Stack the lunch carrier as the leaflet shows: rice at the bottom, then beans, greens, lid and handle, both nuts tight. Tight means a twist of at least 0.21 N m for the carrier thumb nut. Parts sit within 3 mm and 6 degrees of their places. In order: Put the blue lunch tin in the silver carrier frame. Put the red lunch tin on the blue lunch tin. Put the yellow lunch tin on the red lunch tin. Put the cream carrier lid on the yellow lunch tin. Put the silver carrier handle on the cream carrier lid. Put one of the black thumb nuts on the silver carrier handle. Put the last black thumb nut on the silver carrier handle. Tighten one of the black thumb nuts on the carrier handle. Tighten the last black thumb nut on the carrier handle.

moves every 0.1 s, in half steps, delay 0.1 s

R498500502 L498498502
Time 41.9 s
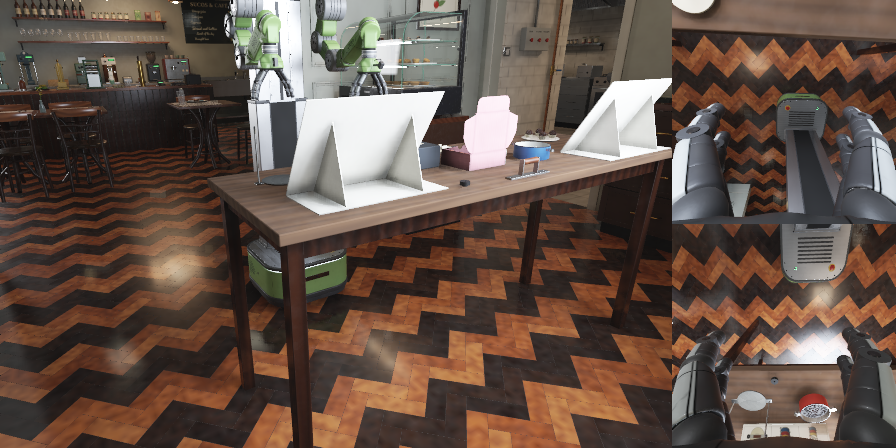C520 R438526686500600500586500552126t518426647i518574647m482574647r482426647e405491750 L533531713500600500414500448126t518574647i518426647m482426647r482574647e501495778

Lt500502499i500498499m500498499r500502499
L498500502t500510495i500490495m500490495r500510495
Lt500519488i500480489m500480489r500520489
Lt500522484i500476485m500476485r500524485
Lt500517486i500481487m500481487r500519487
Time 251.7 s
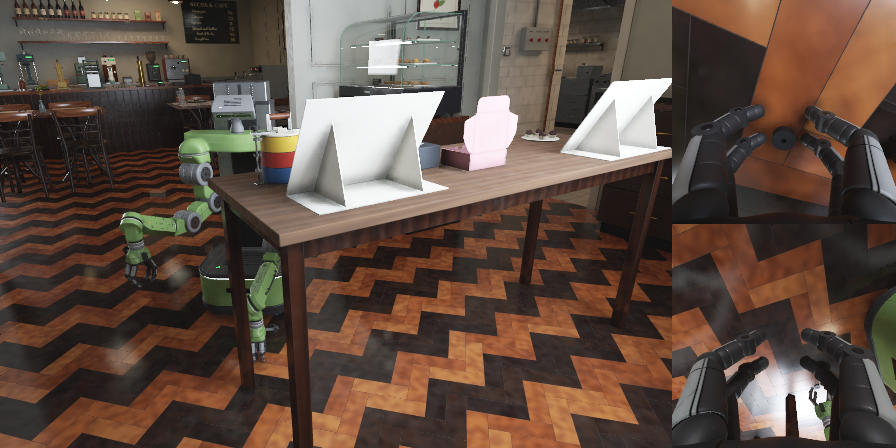C520 R297705650500600499550501586038t518473647i518527646m482527646r482473646e326665718 L413785632500600500509500400038t518528646i518474645m482475645r482525645e428690700

Lt500503501i500496501m500495501r500505501
Li500497501r500504501
hold
L502498500500502500500
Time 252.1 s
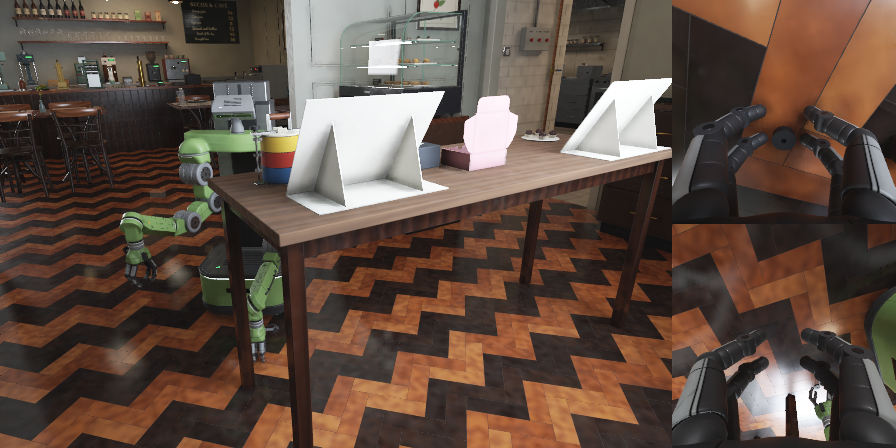C520 R297705650500600499550500586038t518473647i518527646m482527646r482473646e326665718 L413785632500600500509500400043t518530646i518471646m482472646r482528646e428690700

L502498498500516500500
L501500496500528500500t500497500i500502500m500502500r500498500
L499500496500528500500t500495500i500505500m500504500r500496500
L500500498500520500500
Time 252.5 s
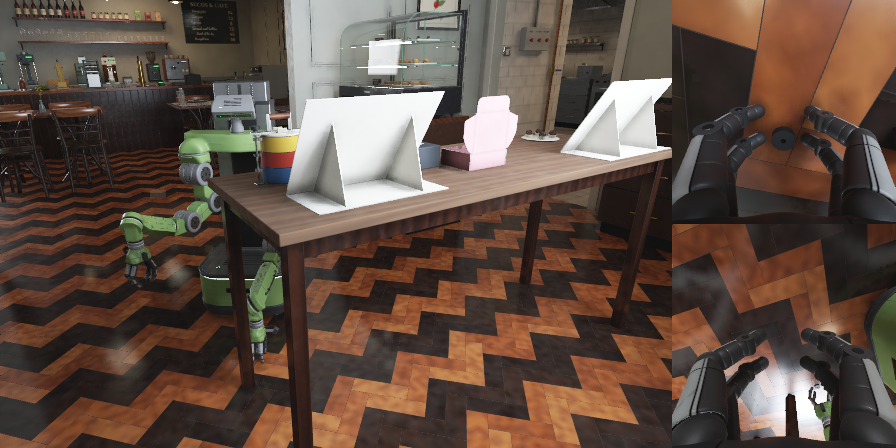C520 R297705650500600499550500586038t518473647i518527646m482527646r482473646e326665718 L414785631500600500494500400039t518527646i518473646m482472646r482528646e427689699

L500500500500512500500m500503500r500496500
Lt500489497i500516496m500516496r500483496
Lt500481493i500527490m500527490r500472490
Lt500482493i500524490m500525490r500475490
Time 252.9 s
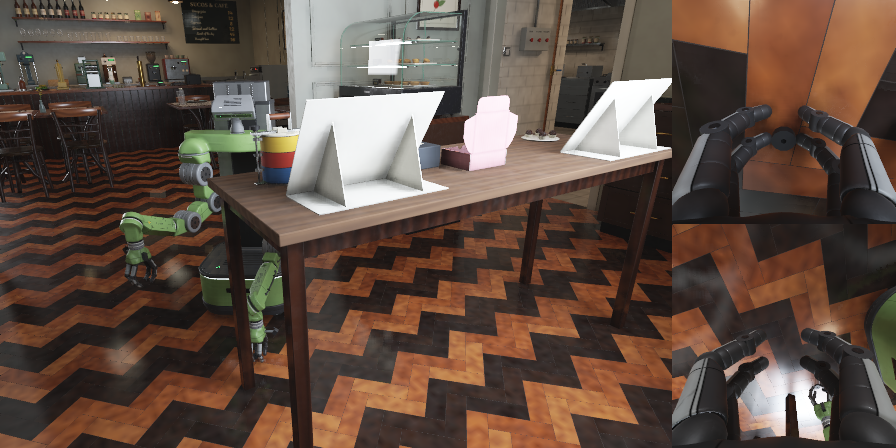C520 R297705650500600499550500586038t518473647i518527646m482527646r482473646e326665718 L414785631500600500489500401010t518515643i518488643m482481645r482519645e427689699

Lt500484493i500522489m500531485r500469485
Lt500493497i500510495m500528487r500472487
Lt500497499i500505498m500523490r500477490
Lt500511506i500484508m500500502r500500502
hold
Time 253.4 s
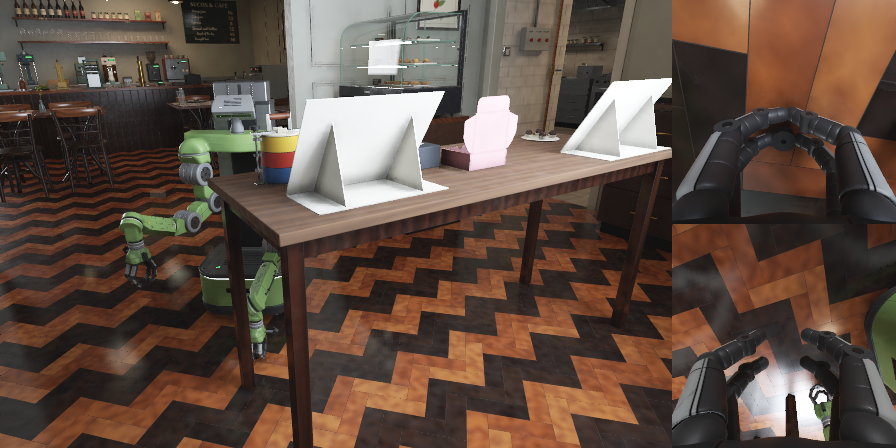C520 R297705650500600499550500586038t518473647i518527646m482527646r482473646e326665718 L414785631500600500489500401000t518509642i518497639m482481645r482519645e427689699

L500496500i500486506m500500502
L500492502m500502501
L500484502r500498500
L500470500m500503500
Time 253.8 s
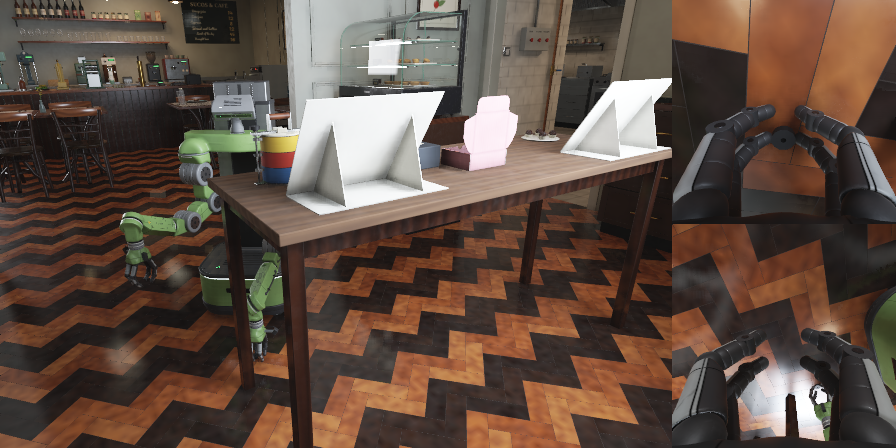C520 R297705650500600499550500586038t518473647i518527646m482527646r482473646e326665718 L414784631500600500489500401021t518519647i518482647m482479648r482521647e428689700

L500460498m500504499r500497500
L500466500r500497499
L500474500m500504498r500496499
L500484500
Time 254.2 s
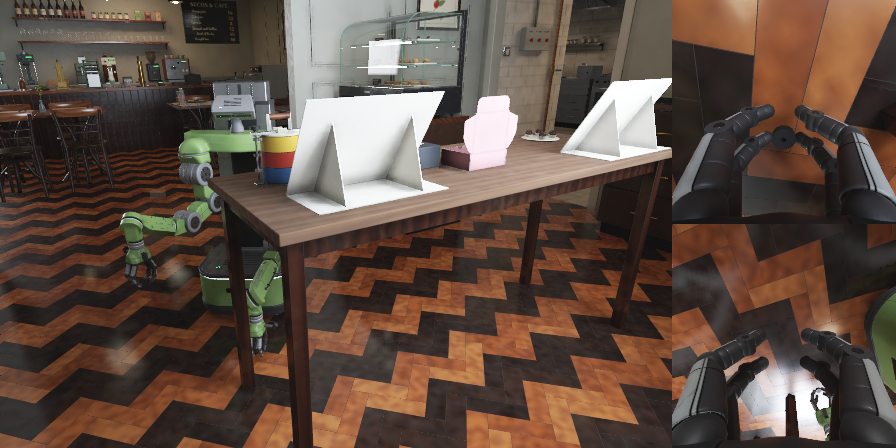C520 R297705650500600499550500586038t518473647i518527646m482527646r482473646e326665718 L413778631500600500489500401022t518519647i518481647m482480648r482521648e428690703

L500492500m500504498r500496498
hold
Lr500495498
hold
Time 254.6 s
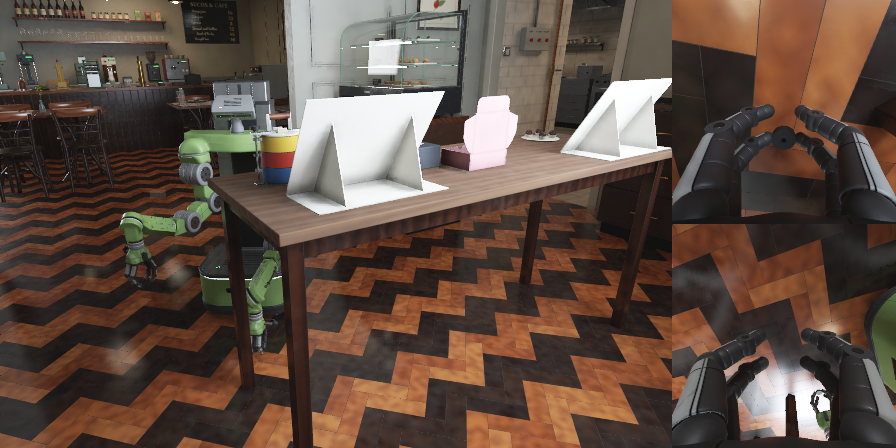C520 R297705650500600499550500586038t518473647i518527646m482527646r482473646e326665718 L414776631500600500489500401022t518519647i518481647m482480647r482520647e428690703

Lm500505499
L500494500
L500466500m500505498r500494498
L498432502500498500500m500506498
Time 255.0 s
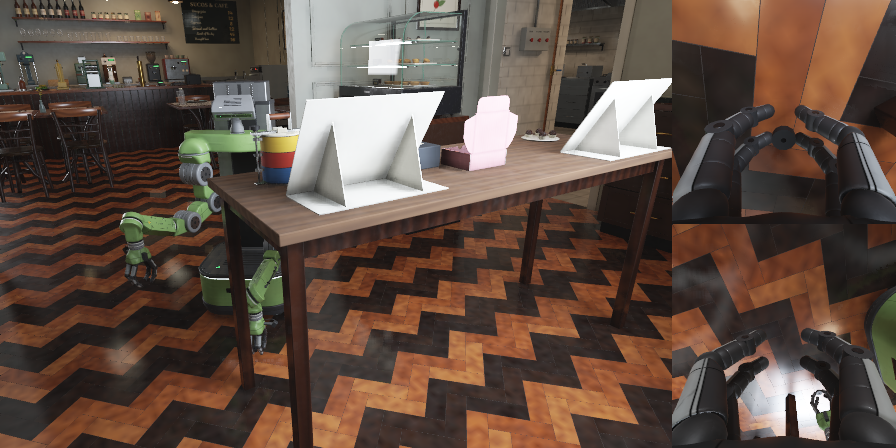C520 R297705650500600499550500586038t518473647i518527646m482527646r482473646e326665718 L413774631500600500489500401022t518519647i518481647m482480647r482520647e428690704

L495396505500496500500
L490376508500494500500
L486364511500494500500
L485364516502494500500r500494499
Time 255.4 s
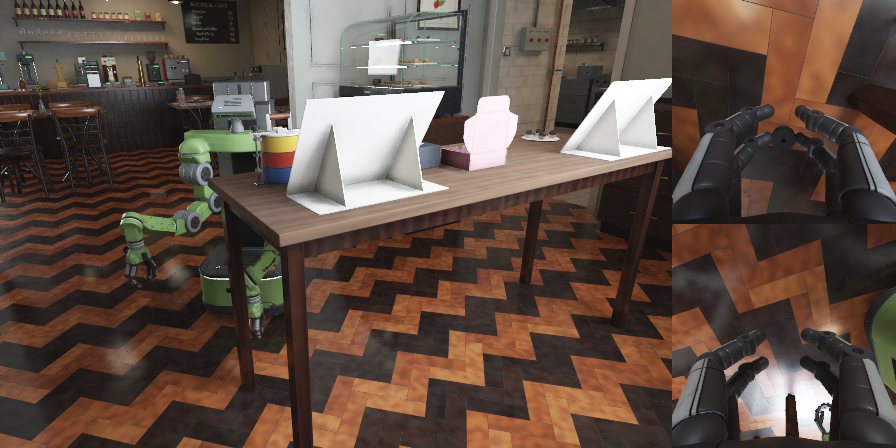C520 R297705650500600499550500586038t518473647i518527646m482527646r482473646e326665718 L412750633500600499493499400022t518519647i518481647m482480647r482520647e429689709

L481364518m500507498
L480364519504496499500r500493499
L478364519502494500500r500493498
L477370517m500507498
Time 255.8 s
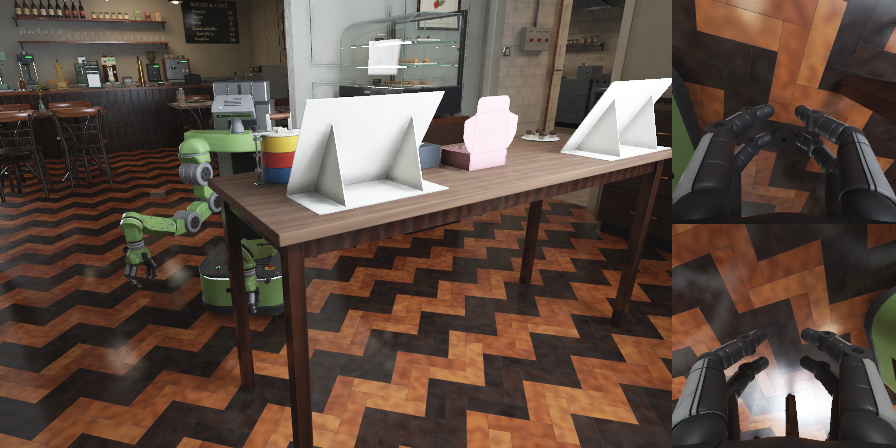C520 R297705650500600499550500586038t518473647i518527646m482527646r482473646e326665718 L408723637500600499496499400022t518519647i518481647m482480647r482520647e428682709

L479390517
L485416514504498501500r500493498
L491452508m500508498
L497482503r500492497
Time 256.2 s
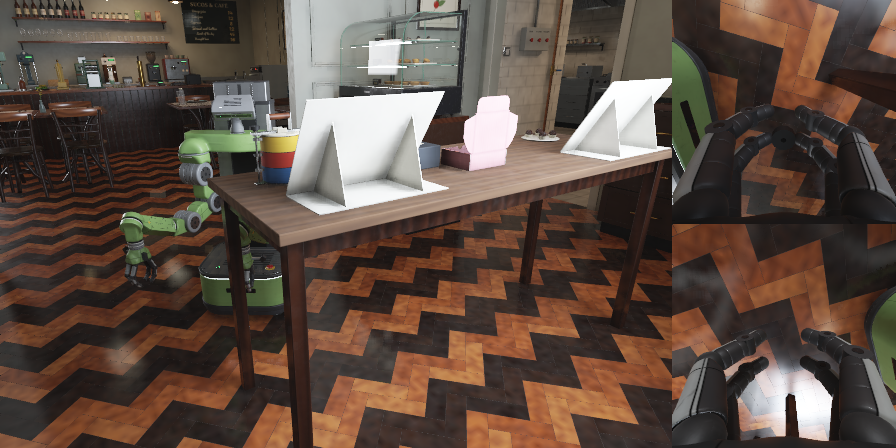C520 R297705650500600499550500586038t518473647i518527646m482527646r482473646e326665718 L405705639500600499497499400022t518519647i518481647m482480647r482520647e426671708

hold
hold
hold
R500498500 L500498502m500509497
R500494500 L500492502
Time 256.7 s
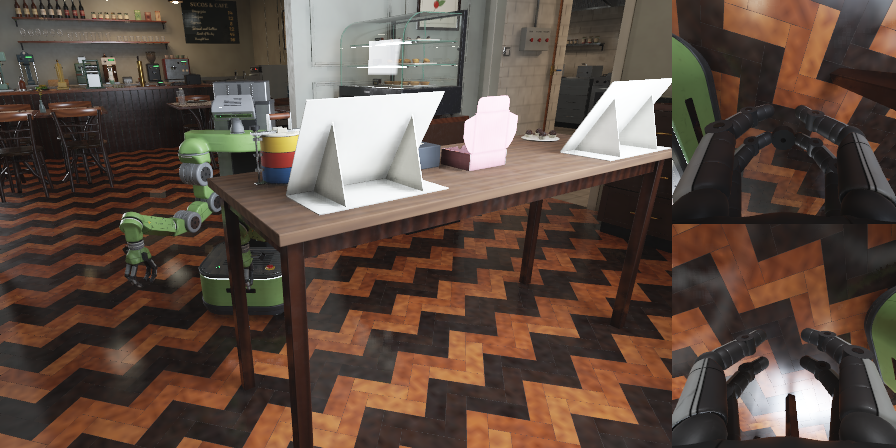C520 R297705650500600499550500586038t518473647i518527646m482527646r482473646e326665718 L405705639500600500497500400022t518519647i518481647m482480647r482519647e426670708

R500486500e500488500 L500486502e500486500
R500478500e500478500 L500478500m500509497r500492497e500478500
R500470500e500470500 L500470500e500472500
R502464502e500466500 L500464500m500509497r500491497e500466500
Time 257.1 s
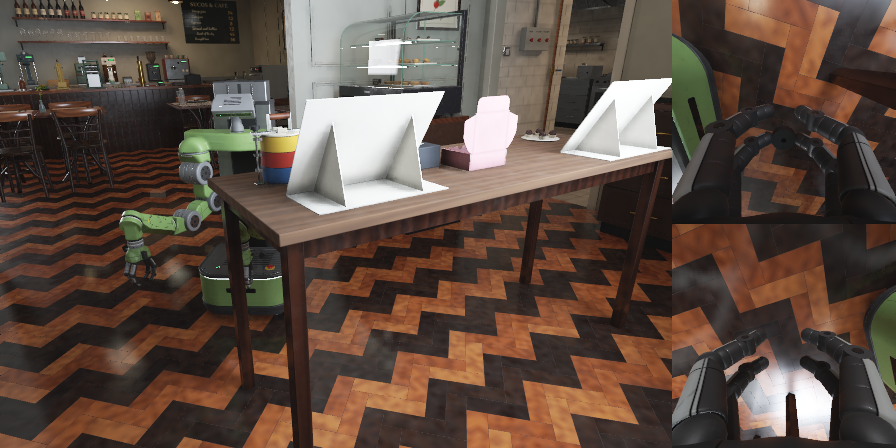C520 R297702650500600499550501586038t518473647i518527646m482527646r482473646e326661718 L405702639500600500497500400022t518519647i518481647m482480647r482520647e426666708

R502456502e500460500 L500458502e500460500
R500450502e500454498 L502452502m500510497e500454500
R500444500e500450498 L502444502e500448500
R500446500e500450498 L500446500e500448498
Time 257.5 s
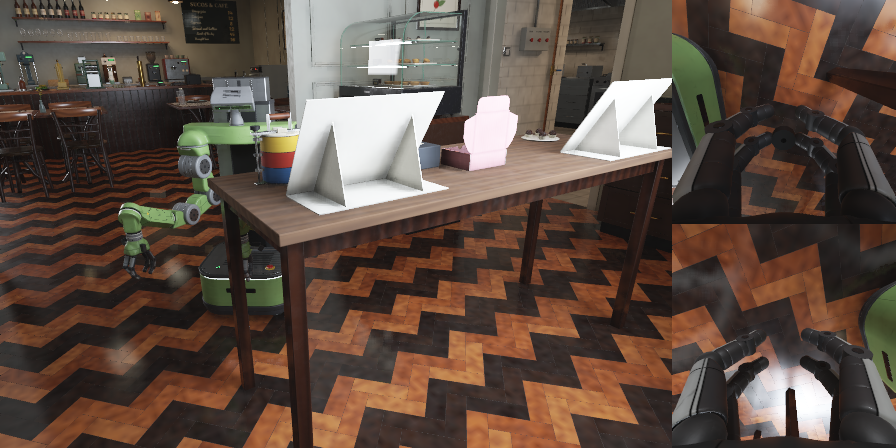C520 R297694650500600499550500586038t518473647i518527646m482527646r482473646e326654718 L405694639500600500497500400022t518519647i518481647m482480647r482520646e426660708

R500450500e500452498 L500452500e500452498
R500454502e500454500 L500454500r500490498e500454500
R500452502e500454500 L500452502e500454500
R500454502e500454500 L500452502e500456500
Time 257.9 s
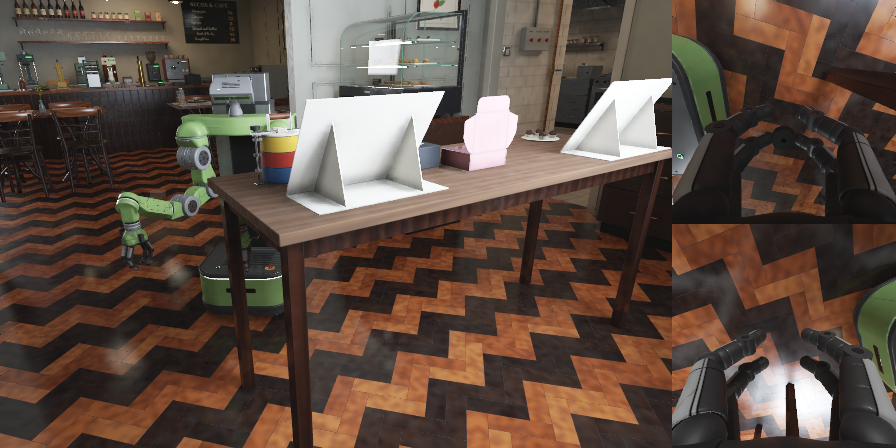C520 R297684650500600499550501586038t518473647i518527646m482527646r482473646e326644717 L405684639500600500497500400022t518519647i518481647m482480647r482520647e426649708

R500454500e500454500 L500454502r500490497e500456500
R500452500e500454500 L500452500e500454500
R500450502e500454500 L500452500e500454500
R500454502e500456500 L500454500m500511497r500489496e500456500
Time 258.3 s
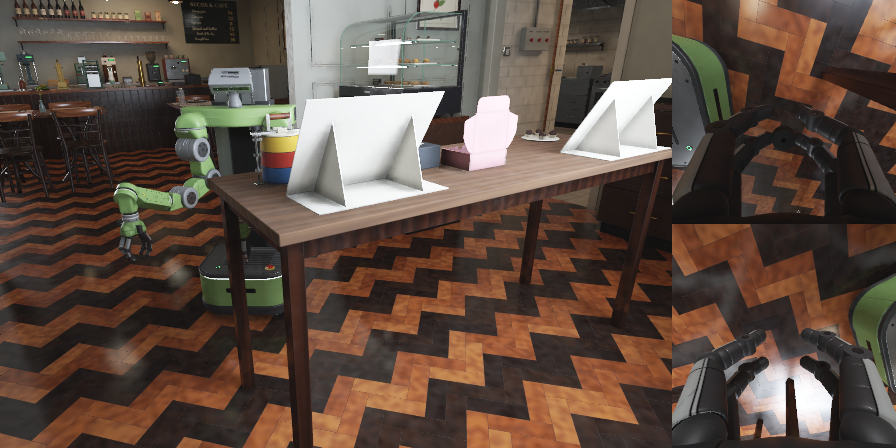C520 R297673650500600499550501586038t518473647i518527646m482527646r482473646e326632717 L405673639500600500497500400022t518519647i518481647m482480647r482520647e426637708

R500458502e500458500 L500458502e500458500
R500454500e500456498 L500454502e500456500
R500454500e500454498 L500454502e500456500
R500452502e500454500 L500452500e500454500
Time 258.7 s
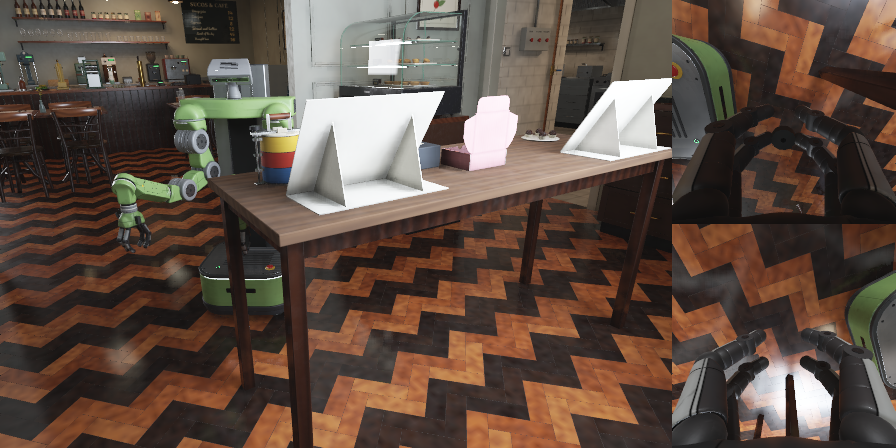C520 R297664650500600499550501586038t518473647i518527646m482527646r482473646e326623717 L405664639500600500497500400022t518519647i518481647m482480647r482519647e426628708

R502454502e500456500 L500454500e500456500
R502454502e500456500 L502454502e500456500
R500454502e500456498 L502454502m500512496e500456500
R500454502e500456498 L500456502e500456500
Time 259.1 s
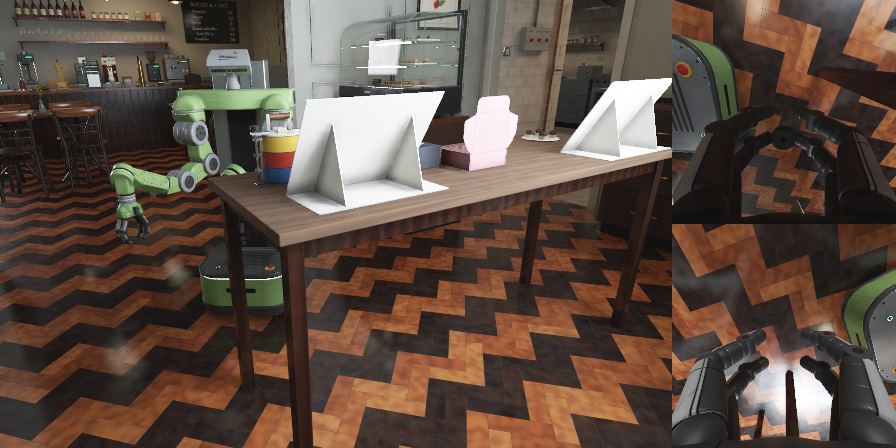C520 R297656650500600499550501586038t518473647i518527646m482527646r482473646e326616718 L405656639500600500497500400022t518519647i518481647m482480647r482519647e426621708

R500454500e500456498 L500454500r500489496e500456498
R500456500e500456498 L500456502e500458498
R500458500e500458500 L500456500e500458500
R500456502e500458500 L500456502m500513496e500458500
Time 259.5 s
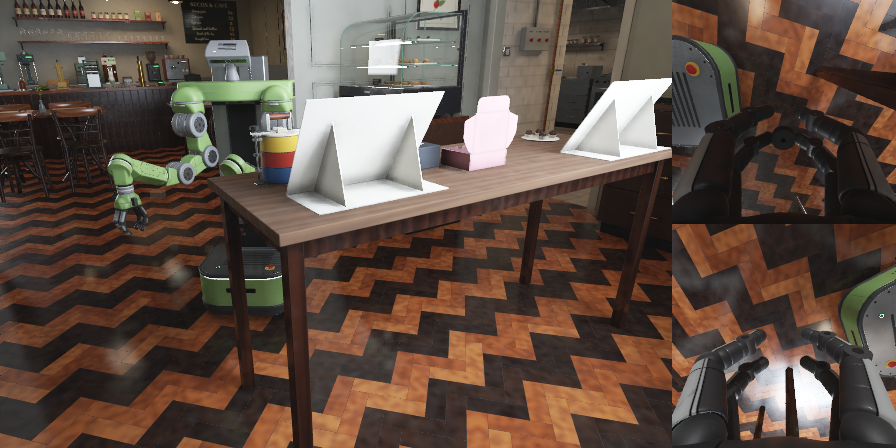C520 R297647650500600499550500586038t518473647i518527646m482527646r482473646e326607717 L405647639500600500497500400022t518519647i518481647m482480647r482519647e426612708

R500454502e500456500 L500454502e500456498
R500454502e500456500 L502454502e500456500
R502456502e500458500 L500456500e500458498
R502458502e500460498 L500458500e500460498
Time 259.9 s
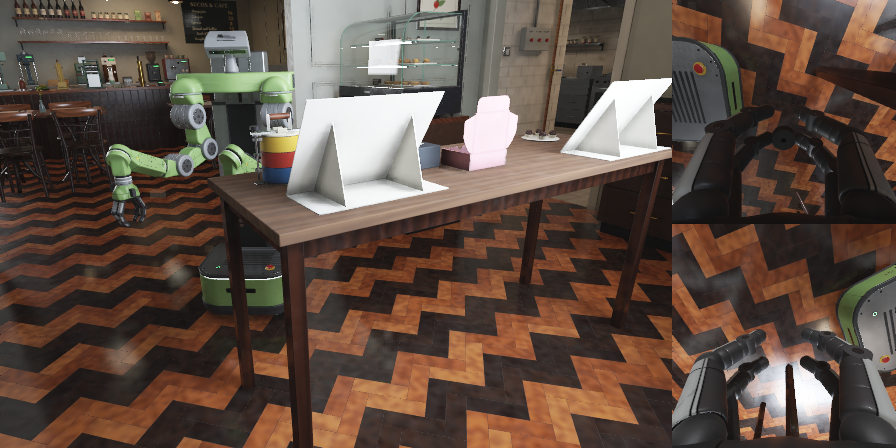C520 R297637650500600499550501586038t518473647i518527646m482527646r482473646e326596718 L405637639500600500497500400022t518519647i518481647m482481647r482520647e426601708

R500458500e500460498 L500460502e500462500
R500458500e500460498 L500460502e500460500
R500458502e500460500 L500458502e500460500
R500458502e500460500 L502458502e500460498
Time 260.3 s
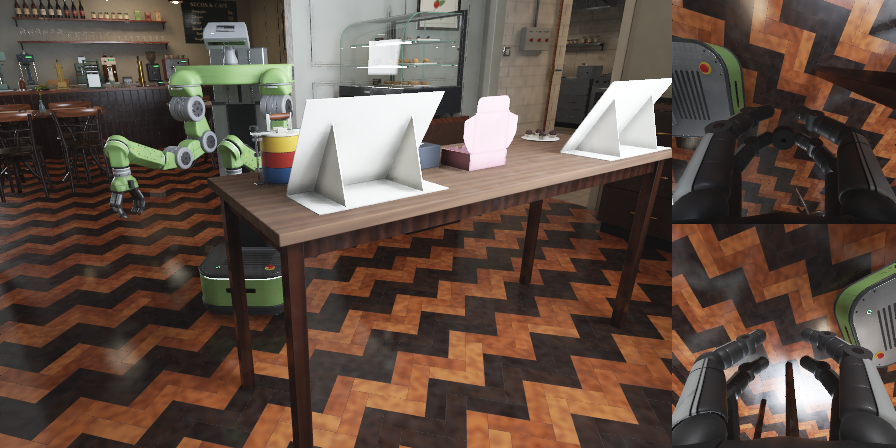C520 R297629650500600499550500586038t518473647i518527646m482527646r482473646e326588717 L404629639500600500497500400022t518519647i518481647m482481647r482520647e426593708

R500460502e500460500 L502460502e500462500
R500460502e500460498 L500460502e500462498
R500462502e500462500 L500462500m500513495r500488495e500462498
R500466502e500466500 L500466500e500466500
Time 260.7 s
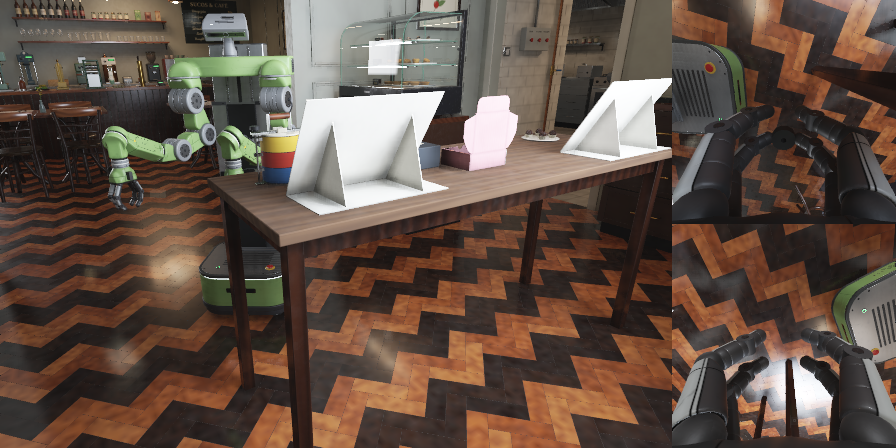C520 R297621650500600499550500586038t518473647i518527646m482527646r482473646e326580718 L405621639500600500497500400022t518519647i518481647m482481647r482520647e426585708

R502476502e502472500 L500476502e500474500
R502484502e502482500 L500484502e500484502
R500490502 L500492502e500494500
R500494500 Lr500487496
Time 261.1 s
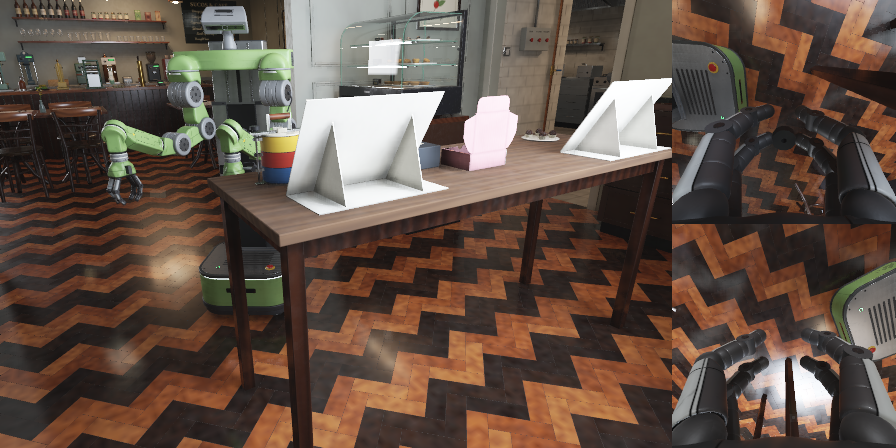C520 R297617650500600499550500586038t518473647i518527646m482527646r482473646e326576718 L405617639500600500497500400022t518519647i518481647m482481646r482520646e426581708

hold
hold
Re500500500 Le500498500
Lr500486496
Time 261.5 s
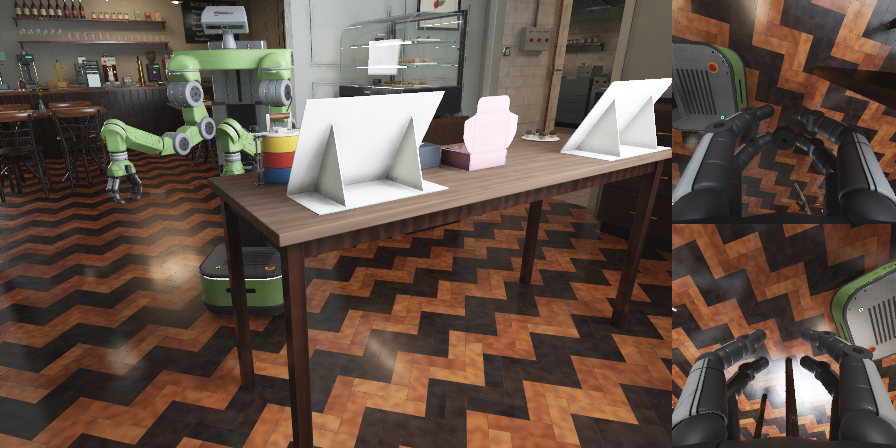C520 R297616649500600499550500586038t518473647i518527646m482527646r482473646e326576718 L404616639500600500497500400022t518519647i518481647m482481646r482520646e426581708

hold
hold
R500496502 L502494502
R500490502e500492500 L502488502m500513496e500492500
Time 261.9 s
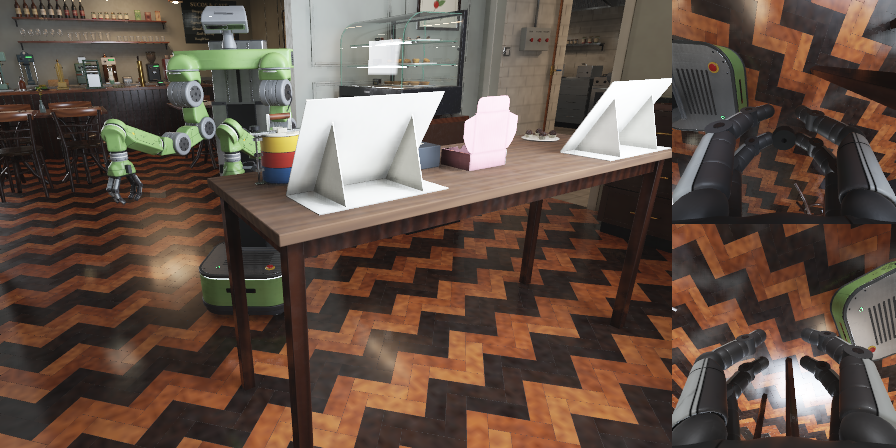C520 R297616650500600499550501586038t518473647i518527646m482527646r482473646e326575718 L404616639500600500497500400022t518519647i518481647m482481646r482520647e426581708

R500482502e500482500 L500482502r500485496e500484498
R500472502e500474498 L500474500e500476498
R500466502e500468498 L500468500m500513496e500468498
R500460502e500464498 L500460502e500462500
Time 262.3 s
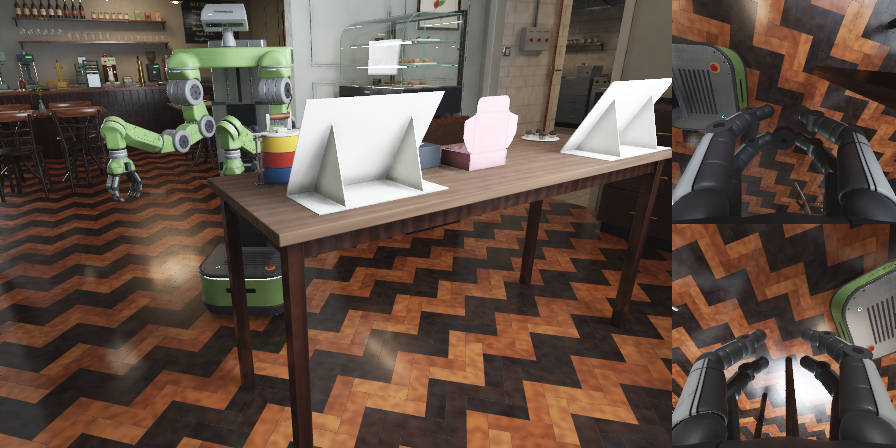C520 R297612650500600499550500586038t518473647i518527646m482527646r482473646e326571718 L405612639500600500497500400022t518519647i518481647m482481647r482519647e426576708

R502454502e500458498 L500454502r500486495e500456500
R502448502e500452498 L500448502e500450500
R500444502e500448498 L500444502e500446498
R500448502e500450498 L500448502r500486494e500450498
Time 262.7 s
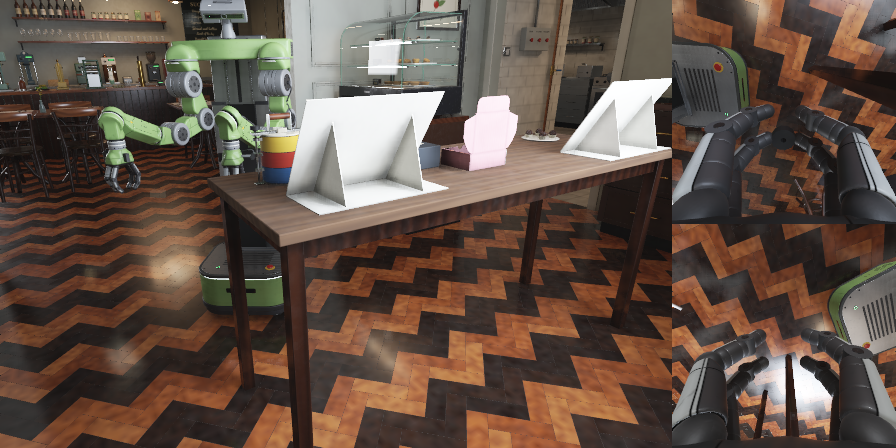C520 R297603650500600499550501586038t518473647i518527646m482527646r482473646e326561718 L404603639500600500497500400022t518519647i518481647m482480647r482519647e426566708

R500450502e500452498 L502450502m500514495e500452498
R500450502e500452498 L502450502e500452498
R500450500e500452498 L502450502e500452500
R500454502e500454498 L500454502e500454500
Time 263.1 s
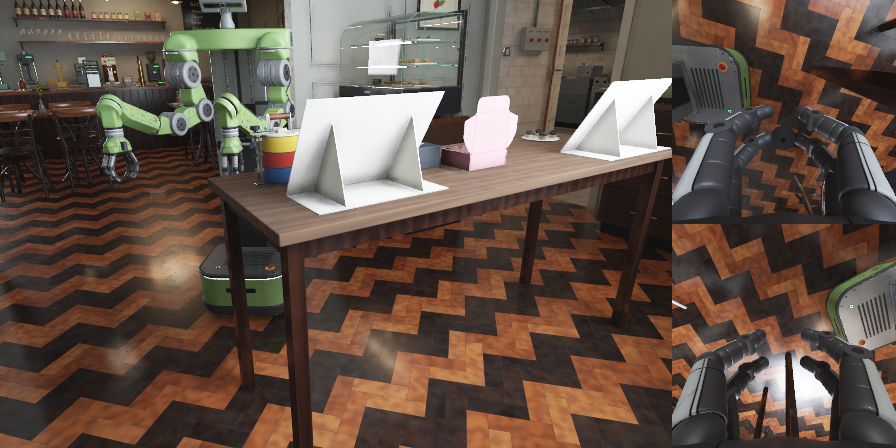C520 R297592650500600499550501586038t518473647i518527646m482527646r482473646e326551718 L405592639500600500497500400022t518519647i518481647m482480647r482519646e426556708

R502454502e500454500 L500454502e500454498
R502452502e500454500 L500452502e500454498
R500450502e500452498 L500450502e500452498
R500450502e500452498 L500450502m500515495r500486495e500452498
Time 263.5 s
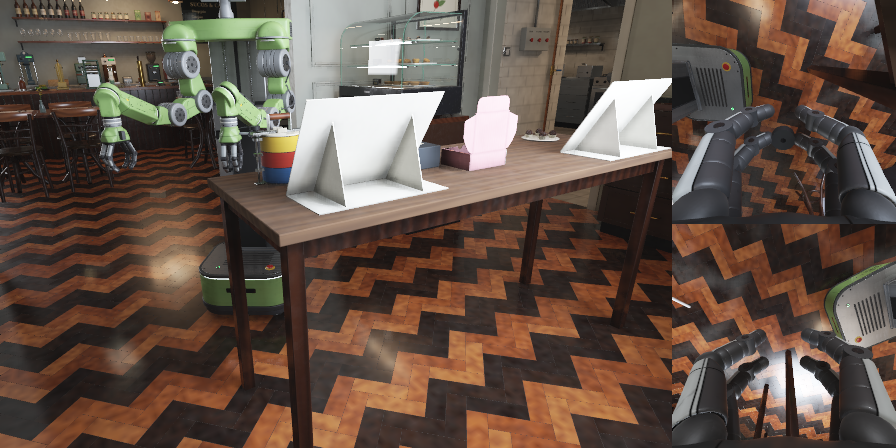C520 R297583650500600499550501586038t518473647i518527646m482527646r482473646e326542718 L405583639500600500497500400022t518519647i518481647m482480647r482519646e426547708

R500452502e500454498 L500454502m500515494e500454498
R500456502e500456498 L502456502e500458498
R500458502e500458500 L502458502e500458498
R502454502e500456498 L502454500e500454498
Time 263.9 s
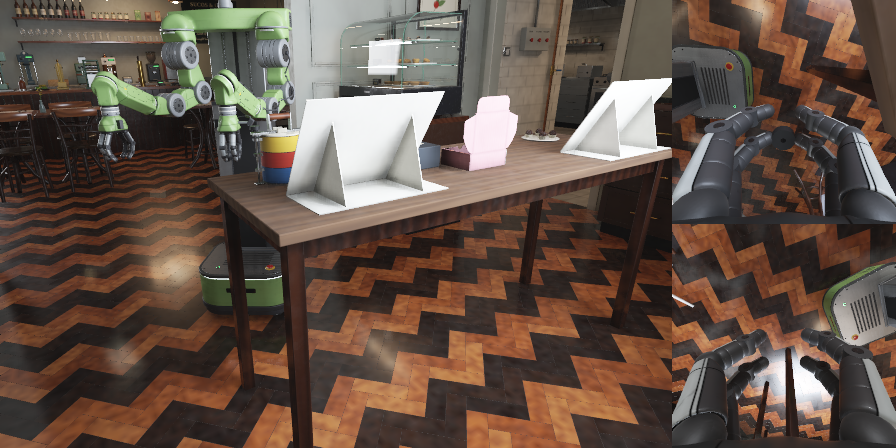C520 R297574650500600499550500586038t518473647i518527646m482527646r482473646e326532718 L405574639500600500497500400022t518519647i518481647m482480647r482519646e426538708

R502454502e500456498 L500454502e500454498
R500454502e500456498 L500454502e500458500
R500458502e500458500 L500458502e500460500
R500454502e500456498 L500454502m500515495e500456498
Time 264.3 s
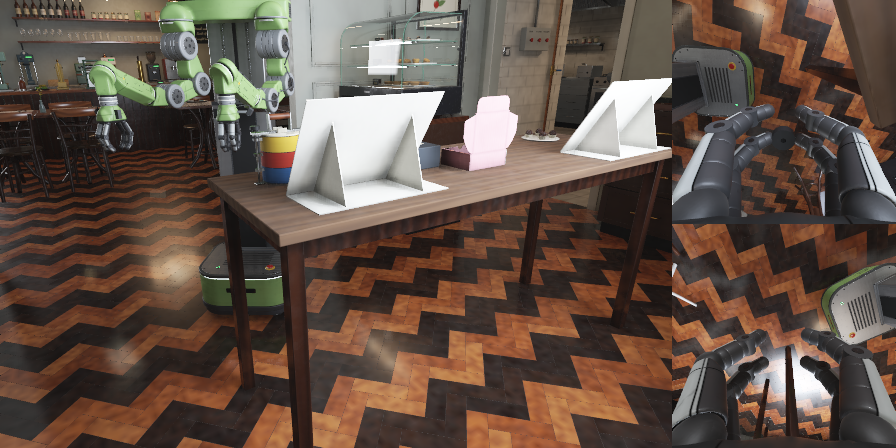C520 R297566650500600499550500586038t518473647i518527646m482527646r482473646e326526718 L405566639500600500497500400022t518519647i518481647m482480646r482519646e426531708

R500454502e500456498 L500454502e500456498
R500456502e500458498 L500456502e500458500
R502456502e500458498 L502456502m500516495e500458500
R502458502e500458500 L502458502r500486496e500458500
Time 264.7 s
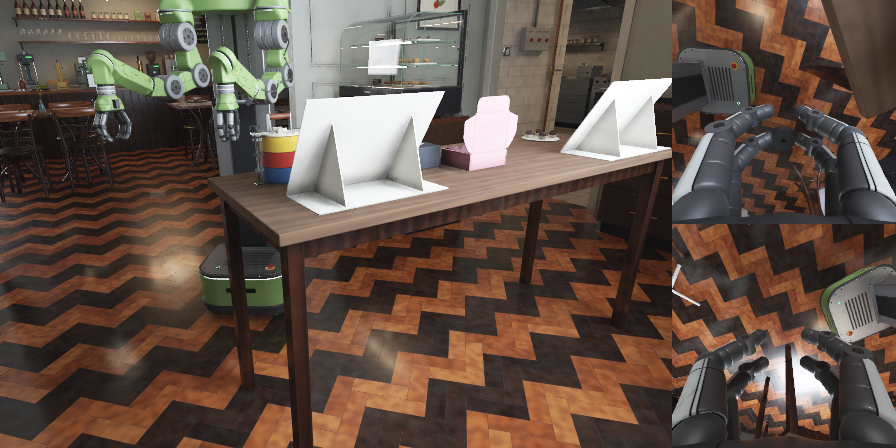C520 R297557650500600499550500586038t518473647i518527646m482527646r482473646e326517718 L404557639500600500497500400022t518519647i518481647m482480647r482519646e426522708

R500456502e500458500 L500456502e500458500
R501456504e500458498 L500456502e500458498
R500454502e500458498 L500456502m500515494r500485495e500458498
R500458502e500458498 L502458502e500460500
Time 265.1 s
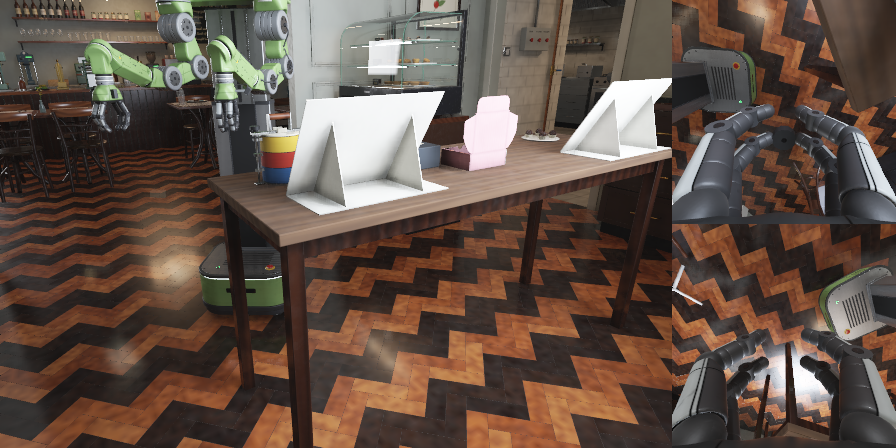C520 R297547650500600499550500586038t518473647i518527646m482527646r482473646e326506718 L404547639500600500497500400022t518519647i518481647m482481647r482520647e426511708

R500460502e500460498 L503460503e500460500
R502458502e500460498 L500458502e500460500
R502458502e500460498 L500458502e500460498
R500458502e500460498 L500458502r500484494e500460498
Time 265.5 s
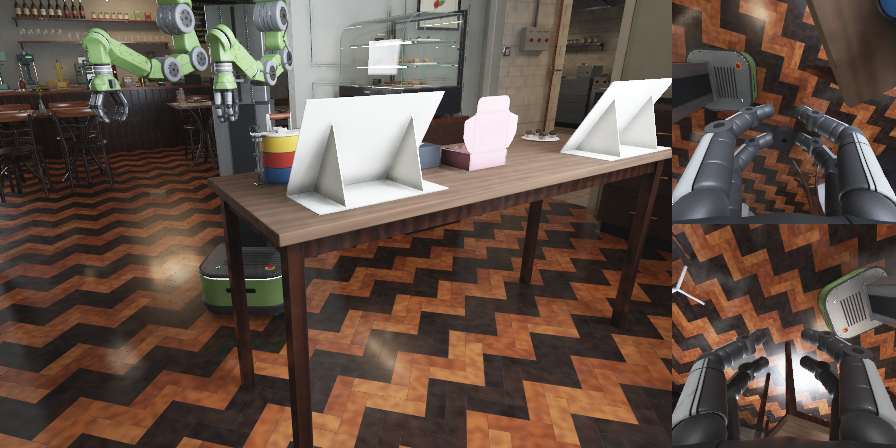C520 R297540650500600499550500586038t518473647i518527646m482527646r482473646e326500718 L405540639500600500497500400022t518519647i518481647m482481646r482520647e426505708

R501460504e500460498 L500460502e500462500
R500458502e500460498 L500460502m500514495e500460500
R502460502e500462498 L500462502e500462500
R502466502e502466500 L503466503r500484494e500468500
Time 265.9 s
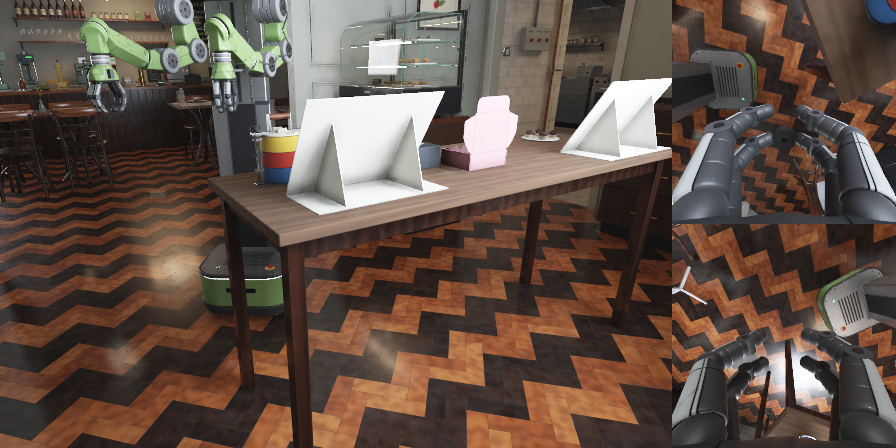C520 R297532650500600499550500586038t518473647i518527646m482527646r482473646e326492718 L404532639500600500497500400022t518519647i518481647m482481646r482520647e426497708

R503476503e502472502 L503476503e500476500
R500482502e500480500 L500482502e500482500
L500490502
hold
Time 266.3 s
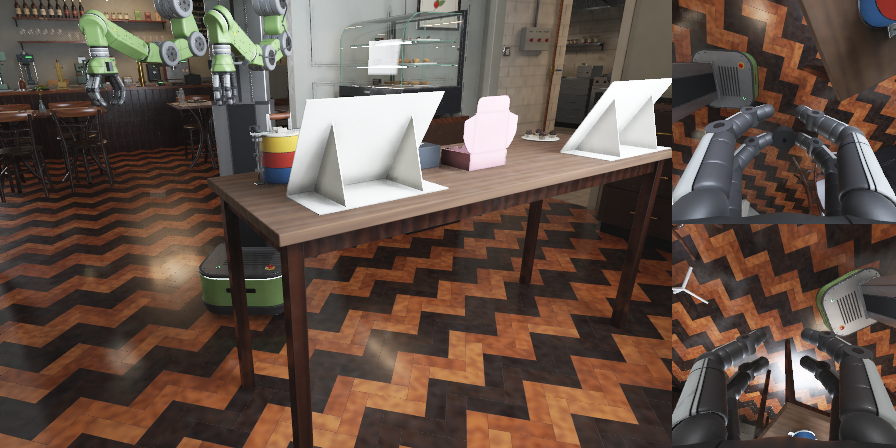C520 R297526650500600499550500586038t518473647i518527646m482527646r482473646e326485718 L404526639500600500497500400022t518519647i518481647m482481646r482520647e426491708

hold
Lr500483494
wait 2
Lr500483493 B502500505
B508502515
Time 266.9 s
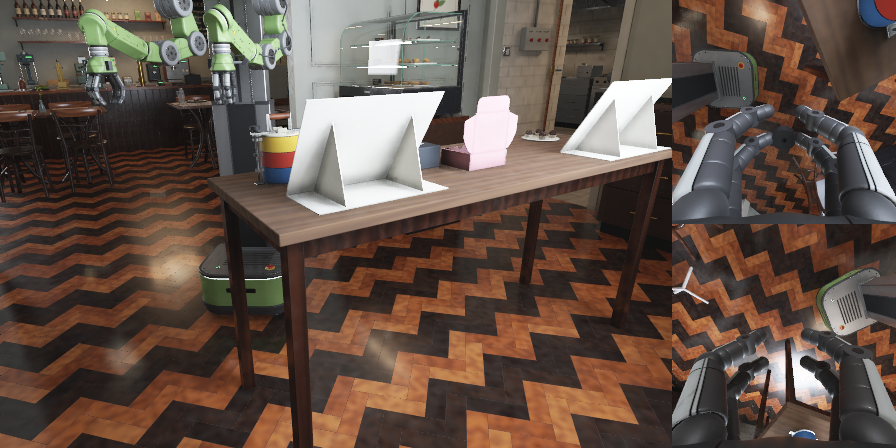C520 R297526649500600499550500586038t518473647i518527646m482527646r482473646e326485717 L405526639500600500497500400022t518519647i518481647m482481646r482520647e427491708

B516504530
B523506544
B529507556
Lr500484494 B535509566
